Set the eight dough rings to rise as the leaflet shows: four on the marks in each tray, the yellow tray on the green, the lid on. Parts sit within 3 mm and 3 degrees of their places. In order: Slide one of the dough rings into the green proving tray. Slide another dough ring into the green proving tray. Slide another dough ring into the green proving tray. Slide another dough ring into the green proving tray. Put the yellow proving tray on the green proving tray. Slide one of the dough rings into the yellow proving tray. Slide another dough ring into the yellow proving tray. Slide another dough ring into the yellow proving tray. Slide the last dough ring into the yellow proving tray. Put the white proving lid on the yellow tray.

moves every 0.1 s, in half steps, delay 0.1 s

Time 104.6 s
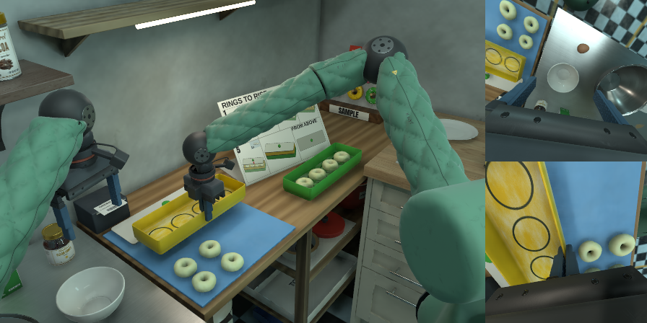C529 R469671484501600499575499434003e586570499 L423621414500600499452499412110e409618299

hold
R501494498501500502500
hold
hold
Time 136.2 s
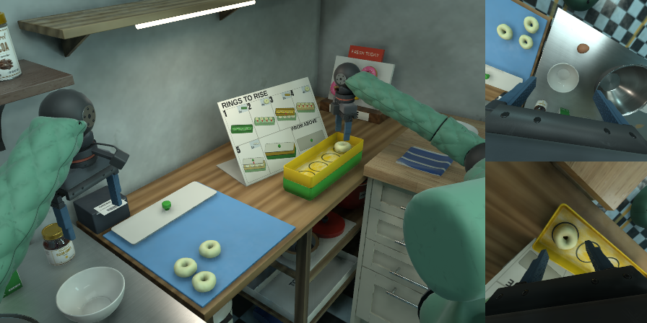C529 R582661588500600500515500401071e667646500 L423621414500600499452499412110e408618299

R438480485505496504500
R425476479505496504500
R414474474505496504500
R403472469505494504500
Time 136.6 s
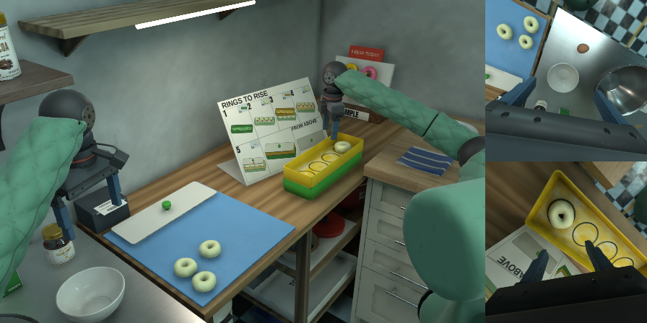C529 R566657584498600503518504402071e661641504 L422621414500600499452499412110e408618299

R394474462507492504500
R386472454507492506500
R380474446505494505500
R378474437505494505500
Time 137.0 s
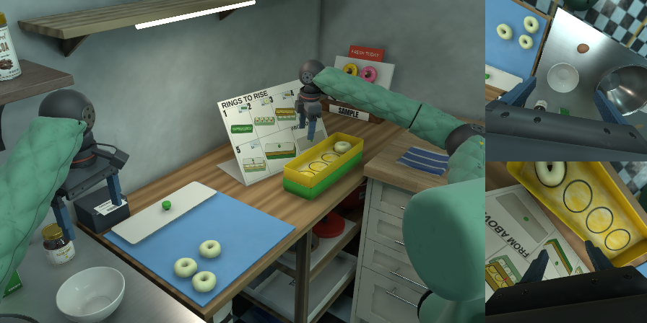C529 R543652576495600507523508403071e651632508 L422621414500600499452499412110e408618299

R371478427505492505500e430428520
R371480419503492505500
R375482411502492507500
R378488402500494506500
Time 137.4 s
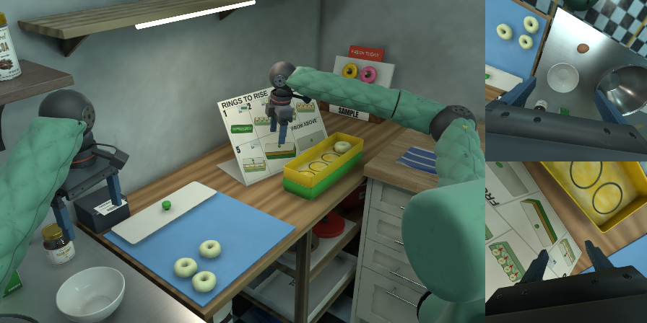C529 R517649560491599510528512405071e639619511 L422621414500600499452499412110e408618299

R382492395500494506500e417424508
R388498388499494504500e418418502
R399502387e418420498
R406510381498498501500e414424495
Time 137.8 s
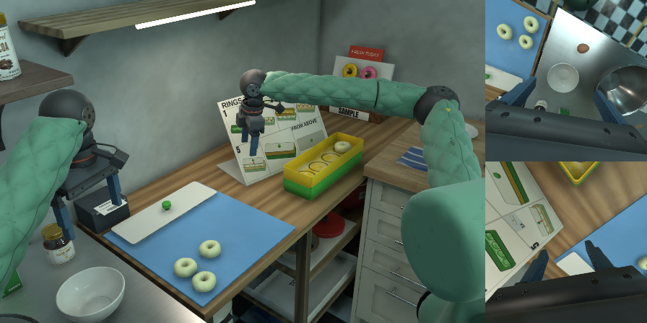C529 R494649538489599509531512406071e625603511 L422621414500600499452499412110e408618299

R417514379496498501500e413426491
R427518380494498500500e417426485
R439522383494500500500e418428481
R449526386494502498500e419432479
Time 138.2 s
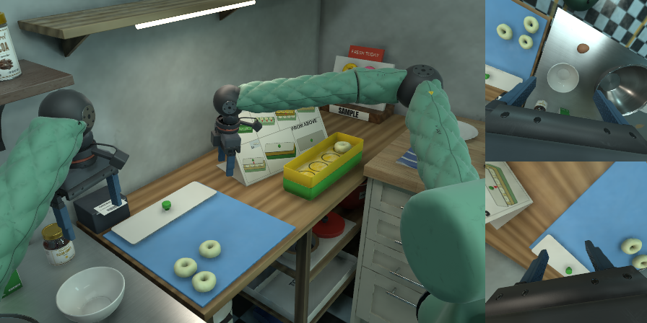C529 R478654514489599506531509406071e611588508 L422621414500600499452499412110e409618299

R460526391494504498500e422436476
R468528398495506496500e424440475
R477530404495506496500e425444471
R485530411495506495500e429448470
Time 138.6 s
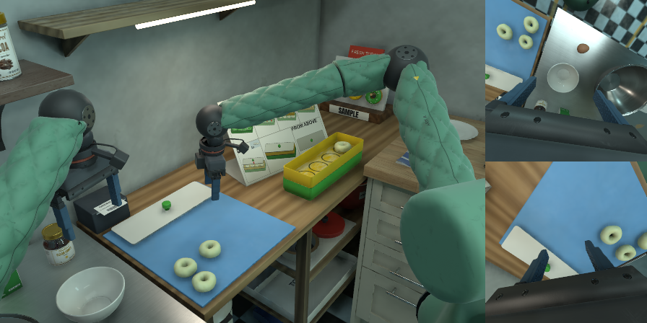C529 R471660494492600503528506404071e598575502 L422621414500600499452499412110e409618299

R492530417495506495500e432452469
R496526426495508495500e436458470
R500526434497508495500e440462471
R503524443497508497500e445470474
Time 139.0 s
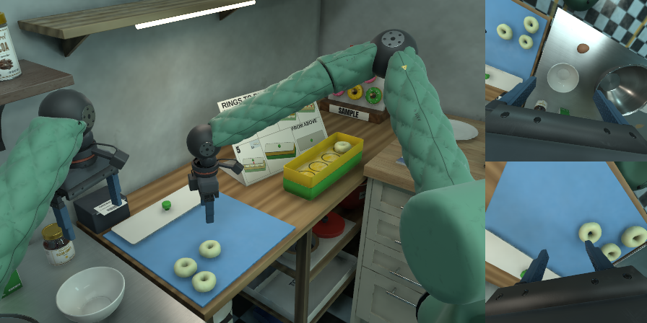C529 R469667478496600501523502403071e588564495 L422621414500600499452499412110e409618299

R506522450497508497500e451474476
R508518457497508495500e452478478
R506516462499506496500e456482479
R507512469499506498500e461488483
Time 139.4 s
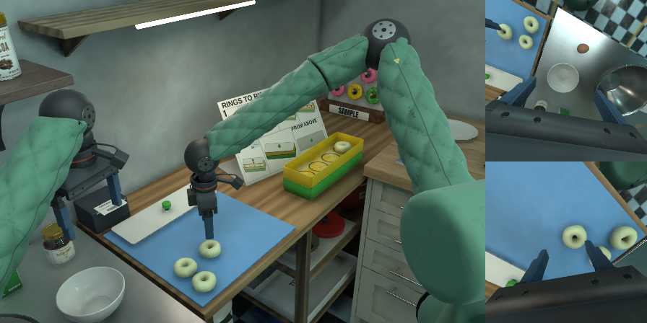C529 R470672470499600500518500402071e581558490 L423621414500600499452499412110e409618299

R506508477499504498500e468494489
R505504483501504498500
R503502488
hold
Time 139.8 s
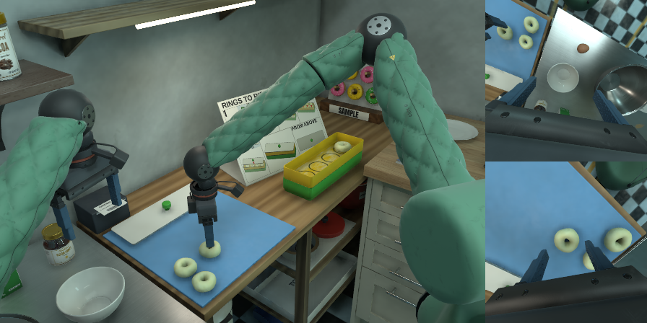C529 R471674466500600500515500401071e578555488 L423621414500600499452499412110e409618299

hold
R502504499e484520512
R503512497e486532521
R502524499e485546531
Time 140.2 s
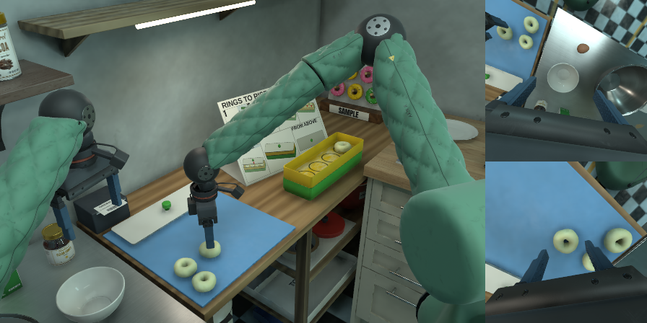C529 R471675466500600500515500401071e578557489 L423621414500600499452499412110e409618299

R501532498e483558539
R501536498e484566543
R501536496e485566539
R501528498e485554531
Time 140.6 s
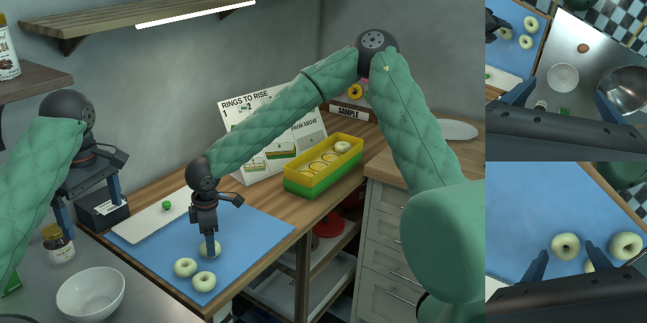C529 R471683466500600500515500401071e578568497 L422621414500600499452499412110e409618299

R501518498e485542523
hold
hold
R501496498
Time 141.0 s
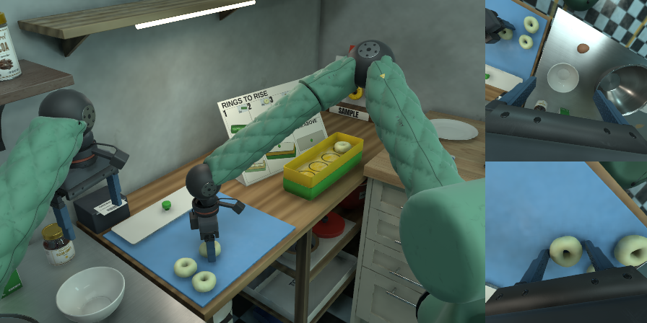C529 R471686466500600500515499401071e578573500 L423621414500600499452499412110e409618299

R501498498500500500491
hold
hold
hold
hold
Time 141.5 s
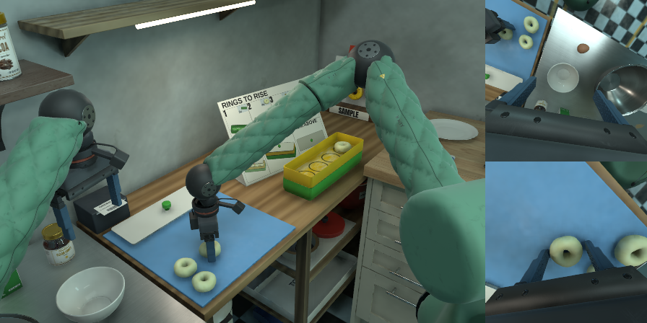C529 R471686466500600499515499401071e578573500 L423621414500600499452499412110e409618299

hold
hold
hold
R501496498500500500494
hold
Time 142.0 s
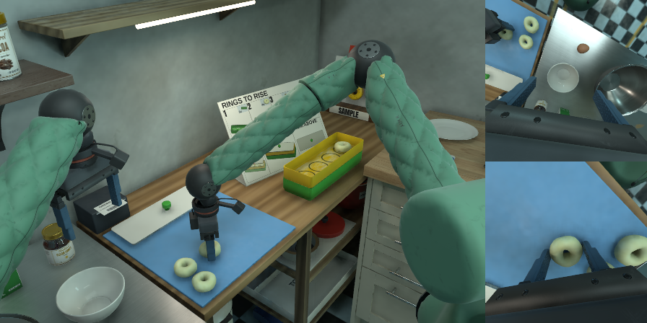C529 R471686466500600499515499401056e578573500 L423621414500600499452499412110e409618299

hold
hold
R503496497500500500495
hold
hold
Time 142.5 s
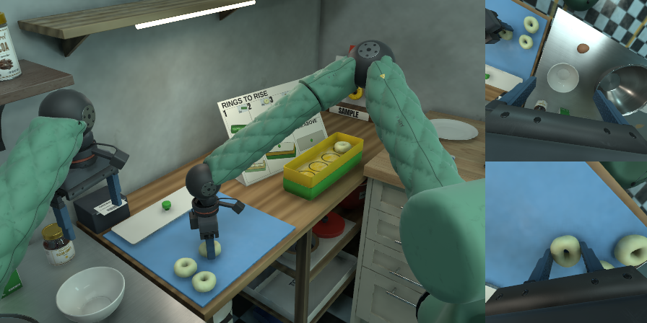C529 R471686466500600499515499401051e578573500 L422621414500600499452499412110e409618299

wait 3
R501490498
R501480498
R501466498
R501456498
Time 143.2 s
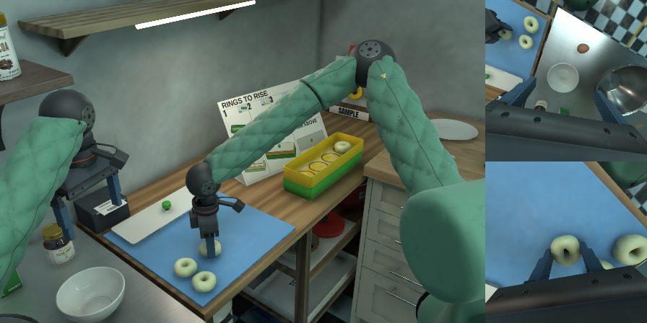C529 R471684466500600499515499401051e579572500 L422621414500600499452499412110e409618299

R501452496
R499454496
R499462496
R501474496
